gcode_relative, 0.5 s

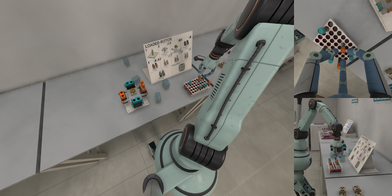R 317 -384 135, 0 1 -100, 28 -96 -1, 28, tips 0 -22 146, 19 11 147, -19 11 147. Base. Camera 32 181 665, 45 -21 -87, -42 -91 0

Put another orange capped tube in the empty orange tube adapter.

G91 G1 X-1.1 Y-2.0 Z-4.7 A0.2 B0.1 C-0.5 S28.1
